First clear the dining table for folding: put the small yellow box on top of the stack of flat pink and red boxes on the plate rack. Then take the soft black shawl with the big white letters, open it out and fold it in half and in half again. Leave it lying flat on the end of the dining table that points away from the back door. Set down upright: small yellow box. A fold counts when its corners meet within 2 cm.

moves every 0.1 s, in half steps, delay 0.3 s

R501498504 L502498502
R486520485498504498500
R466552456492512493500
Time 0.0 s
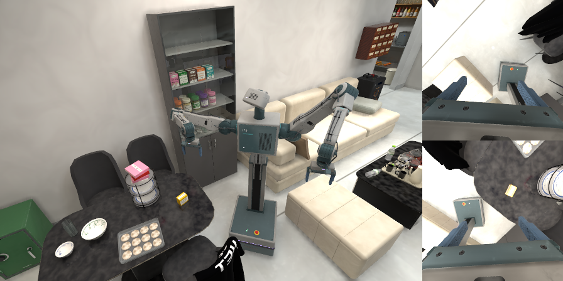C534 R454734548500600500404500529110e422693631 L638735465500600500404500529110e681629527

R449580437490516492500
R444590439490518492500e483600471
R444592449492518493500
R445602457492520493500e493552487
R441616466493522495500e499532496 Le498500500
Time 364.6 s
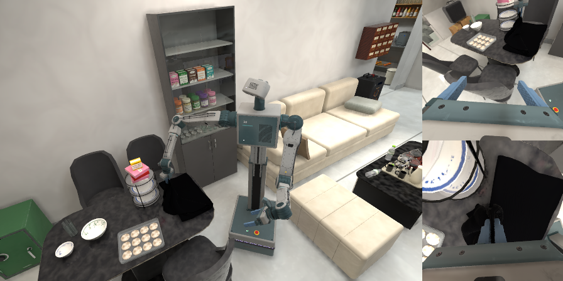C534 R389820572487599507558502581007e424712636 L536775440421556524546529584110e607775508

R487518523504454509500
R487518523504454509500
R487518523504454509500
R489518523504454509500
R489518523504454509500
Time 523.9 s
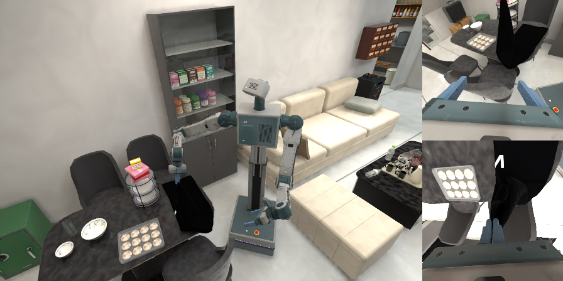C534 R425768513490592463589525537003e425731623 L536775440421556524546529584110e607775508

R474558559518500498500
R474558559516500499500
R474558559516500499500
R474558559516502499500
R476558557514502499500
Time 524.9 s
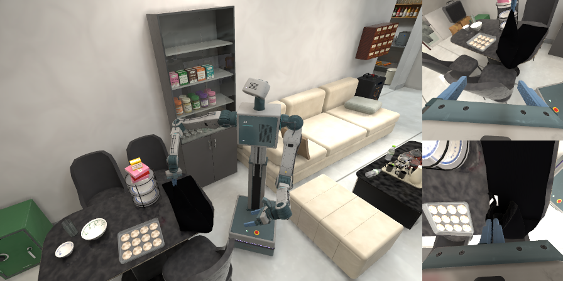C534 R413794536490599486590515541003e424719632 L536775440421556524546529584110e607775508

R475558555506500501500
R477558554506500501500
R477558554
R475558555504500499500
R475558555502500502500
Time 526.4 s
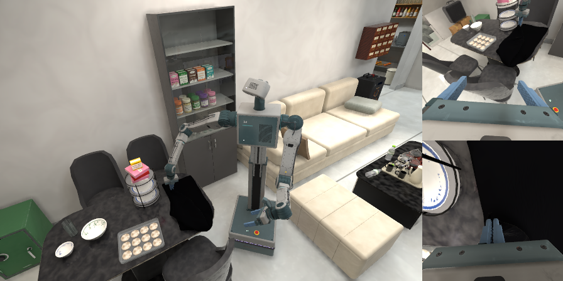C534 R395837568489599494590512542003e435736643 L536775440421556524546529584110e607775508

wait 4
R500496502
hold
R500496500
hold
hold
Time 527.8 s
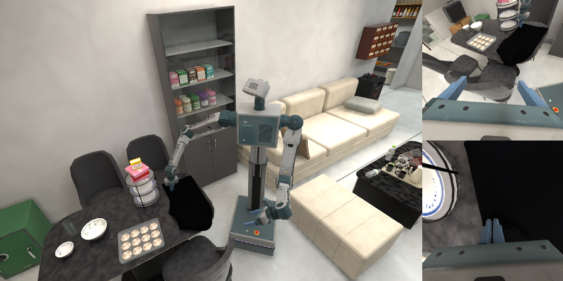C534 R394843571488599494590513541003e438742643 L536775440421556524546529584110e607775508

R505524497497542497500
R503522497497540497519
R504514499498528498500
R504506499
hold
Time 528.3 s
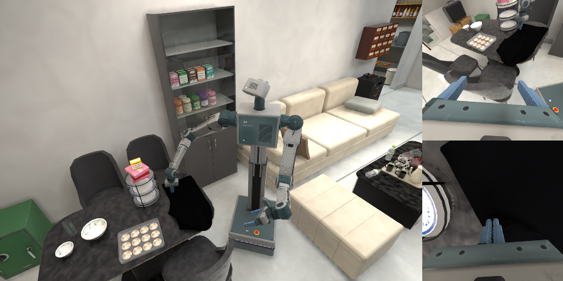C534 R394848571490599496598510518003e441749641 L536775440421556524546529584110e607775508

hold
hold
hold
hold
hold
hold
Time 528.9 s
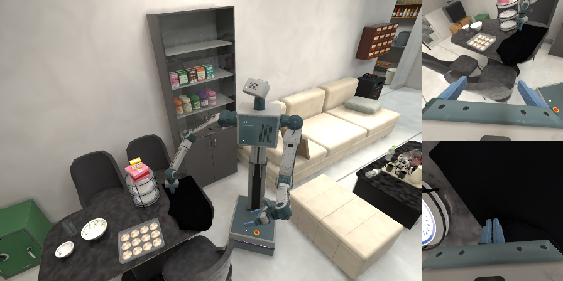C534 R395850570490599496599510506003e443752640 L536775440421556524546529584110e607775508

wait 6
R502478498500502500503
R500462492500502500506
R498454482
R499464469500502498509
R498478451
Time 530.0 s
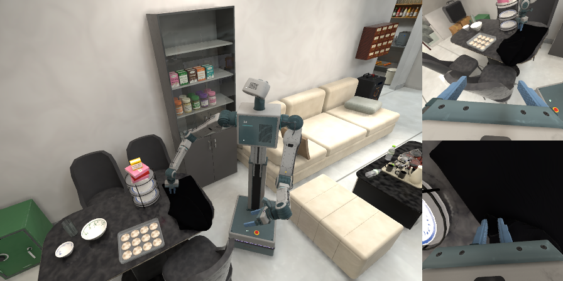C534 R394849570490599496599510505022e442751640 L536775440421556524546529584110e607775508

R496492435501504496503
R494500428501504496500
R494502426501506496503
R496502425501506496500
R497502431501504496500
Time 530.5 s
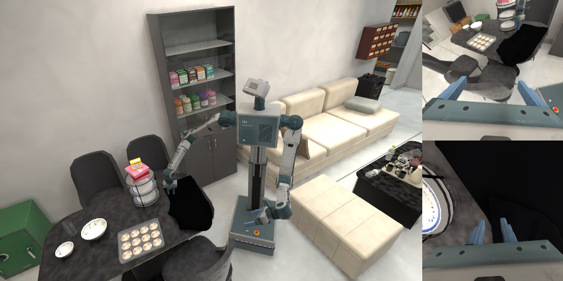C534 R393843561492600497600508503034e441752636 L536775440421556524546529584110e607775508

R498500451502502498500
hold
R501496496
hold
hold
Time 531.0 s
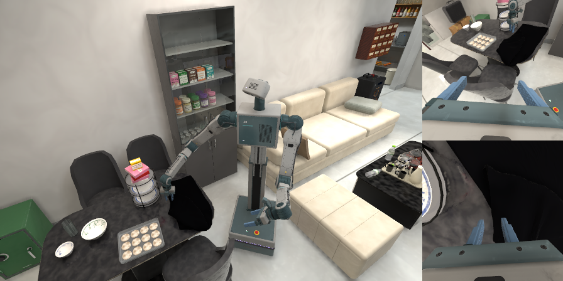C534 R392845546495600498600505500037e445763620 L536775440421556524546529584110e607775508

R499512484501502496500
R497530466502504489497
R497544449502506483500
R497544447502506483500
R500538461501504487500
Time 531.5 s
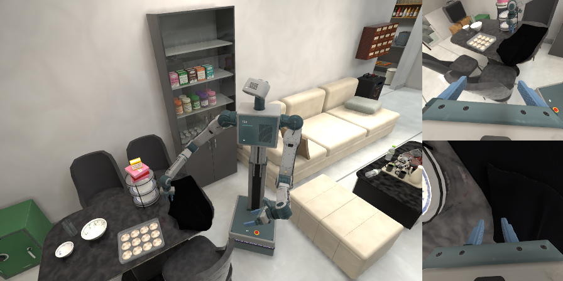C534 R392846545497600498600503500037e445764618 L536775440421556524546529584110e607775508

R501532477501502494500
R503526493
R502522500
R504522501
R504522499
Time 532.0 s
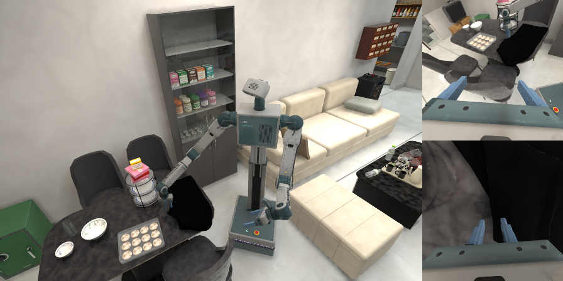C534 R391856536507600500600493496034e448769597 L536775439421556524546529584110e607775508

R502514500
hold
R502504502500500500491
hold
hold
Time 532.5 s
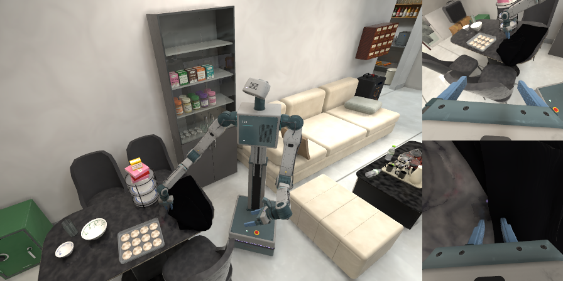C534 R391859536507600500600493497034e449770593 L536775440421556524546529584110e607775508

hold
hold
hold
R500504502500500502492
hold
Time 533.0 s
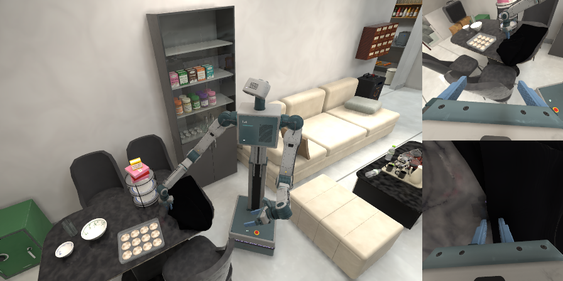C534 R391860536508600500600492497025e449769592 L536775440421556524546529584110e607775508

R500504502500500502491
hold
hold
hold
R501506504
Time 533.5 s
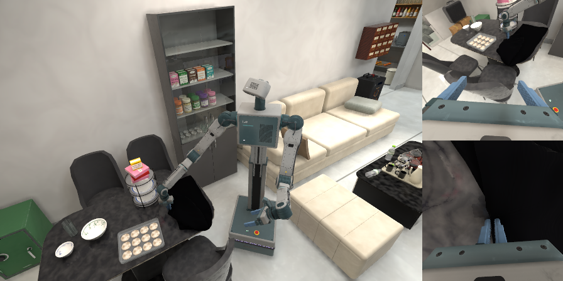C534 R391859536507600500600493497008e449769592 L536775440421556524546529584110e607775508

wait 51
R509486504497496503500
R518466506493494506500
R526450507491492506495
R530440508489492506500
R532436507489490506500
R530440506491490506500
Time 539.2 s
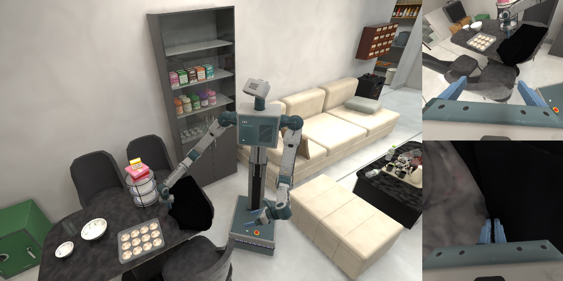C534 R393857536506600498600494499007e449770596 L536775439421556524546529584110e607775508

R521458502
R512478499496496501500
hold
hold
R502498502500500500500
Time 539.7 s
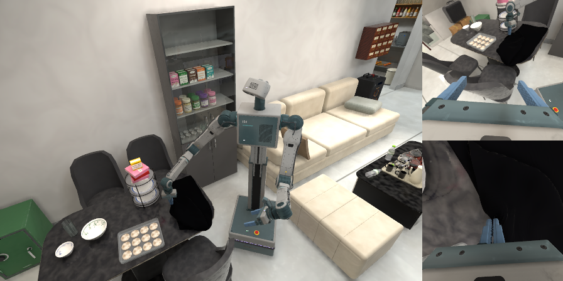C534 R398846537501600492600499505003e447767613 L536775440421556524546529584110e607775508

R503496503
hold
hold
hold
hold
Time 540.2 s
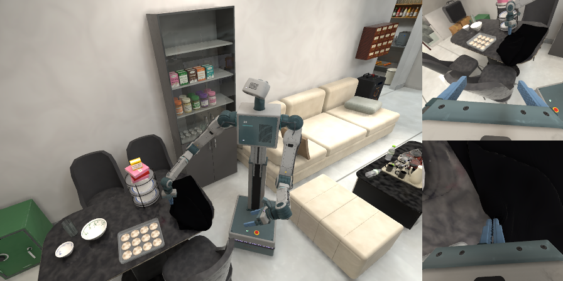C534 R398846537502600491600499505003e447767614 L536775440421556524546529584110e607775508

hold
R511468502498488502500
R519438504499478504500
R528416504499468506500
R535412502499466506500
R538414498501464504500
R542416495501464504500
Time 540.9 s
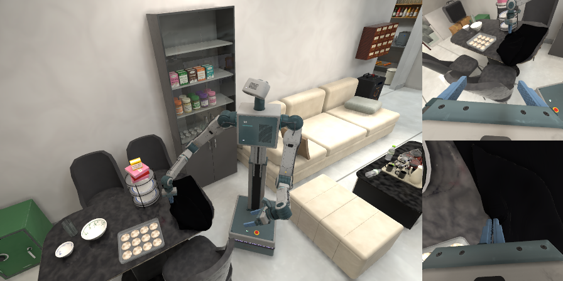C534 R400840537501600491599501513003e446765617 L536775440421556524546529584110e607775508

R541418491501462504500
R543418489499462506500
R542416485497462507500
R541416483497462507500
R539416481497462507500
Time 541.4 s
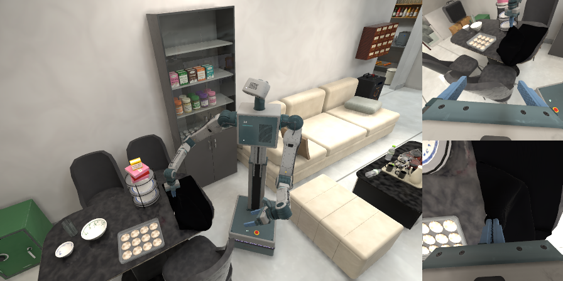C534 R408822536499600491592505539003e440756625 L536775440421556524546529584110e607775508

R538418479497462507500
R536418478496462509500
R538418475496460509500
R538418475494460510500
R540418475494460510500
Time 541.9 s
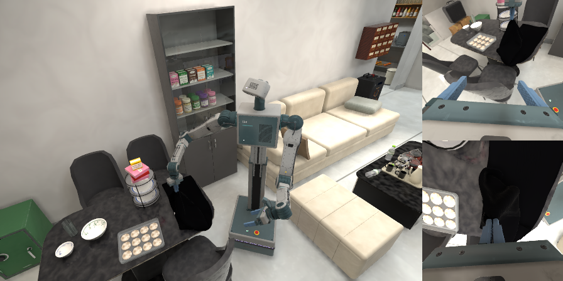C534 R416804532496599489577510564003e434747627 L536775440421556524546529584110e607775508

R538418475494462511500
R540418475492462512500
R539418473492462512500
R539418473490460512500
R541418473489460515500
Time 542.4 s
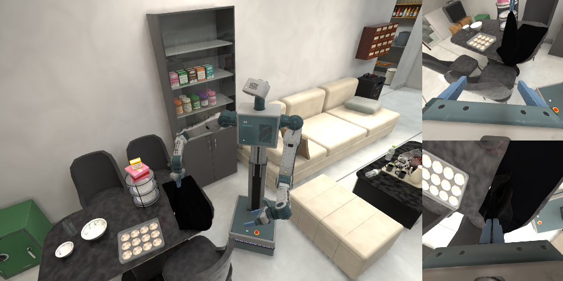C534 R424787526492598483554519582003e430739626 L536775440421556524546529584110e607775508

R541418473489462515500
R541418473487462515500
R541418471487464513500
R541418471485464516500
R541418471483466514500
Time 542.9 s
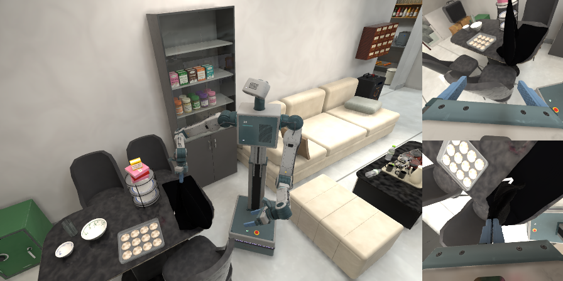C534 R432770519489596473525529592003e427735623 L536775440421556524546529584110e607775508

R538416469481468514500
R536416469481470514500
R536414468479472515500
R533414466479474515500
R531414464476476513500
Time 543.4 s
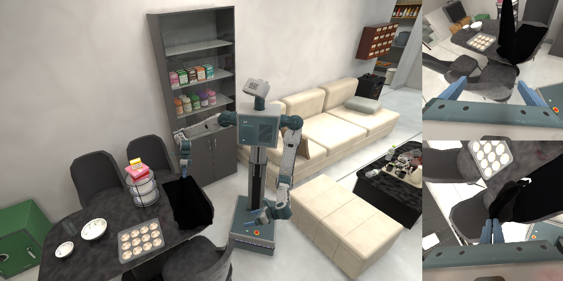C534 R440752512488590458498542591003e425733618 L536775440421556524546529584110e607775508

R527412465476478513500
R525412466474480512500
R525410464474482510500
R523410464473484508500
R521408465473486508500
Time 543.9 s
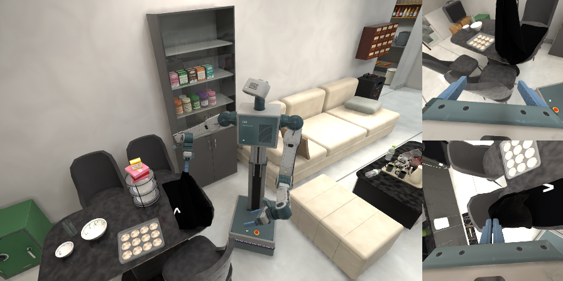C534 R447734505488581442477555581003e424735610 L536775440421556524546529584110e607775508

R519408467473488508500
R520406469473490506500
R520406471473490506500
R519410475473490506500
R515436484
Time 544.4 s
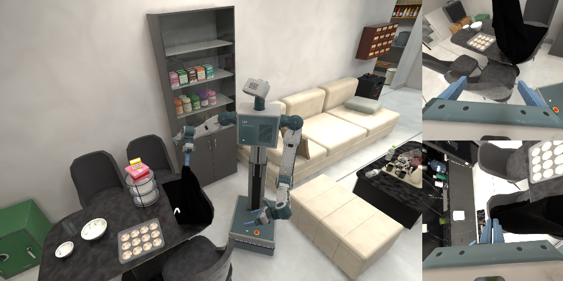C534 R451715497491567426465567565003e425736599 L536775440421556524546529584110e607775508

R509464494490496502500
hold
hold
hold
hold
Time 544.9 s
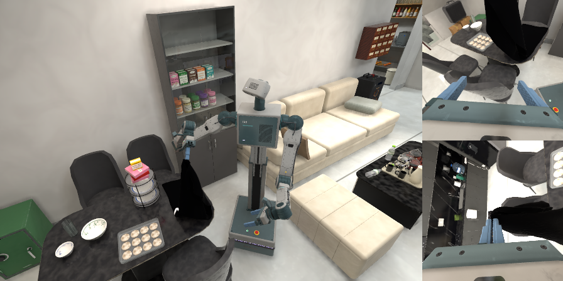C534 R453701492494556418460574554003e425736590 L536775440421556524546529584110e607775508

hold
R507498503
hold
R507498503498500500500
hold
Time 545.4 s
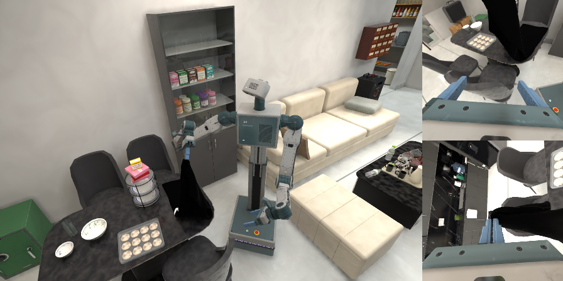C534 R453701492494556418460574554003e425736590 L536775440421556524546529584110e607775508

hold
hold
hold
hold
hold
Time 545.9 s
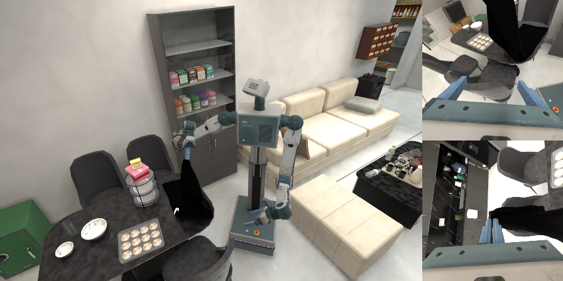C534 R453701492494556417460575553003e425736590 L536775440421556524546529584110e607775508

hold
hold
hold
hold
hold
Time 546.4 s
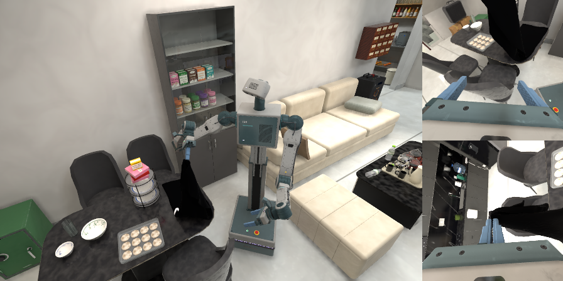C534 R453701492494556417460575553003e425736590 L536775440421556524546529584110e607775508

hold
hold
hold
hold
hold
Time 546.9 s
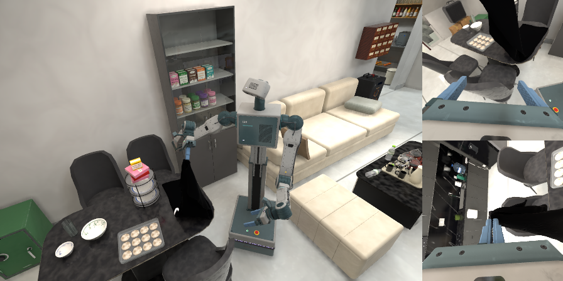C534 R453701492494556417460575553003e425736590 L536775440421556524546529584110e607775508

hold
hold
hold
hold
hold
